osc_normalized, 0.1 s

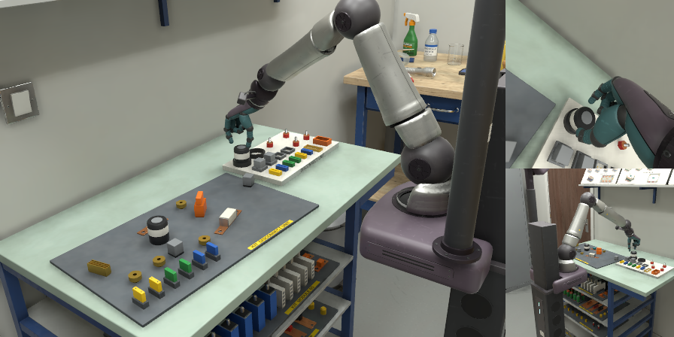R 645 -64 97, 0 0 -100, 100 1 0, 32, tips 15 15 124, 15 80 125, 6 44 74, -10 40 65, -21 39 59. Base. Camera -256 1037 654, 56 -72 -41, -80 -60 -4

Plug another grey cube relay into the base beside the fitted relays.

[-0.049, 0.142, 0.006, 0.000, 0.000, 0.000, 0.44, 0.000, -0.008, 0.000, 0.000, -0.016, 0.000, 0.000, 0.000, 0.000, 0.000, 0.000, 0.000, 0.000, 0.000, 0.000, 0.000, 0.000, 0.000]
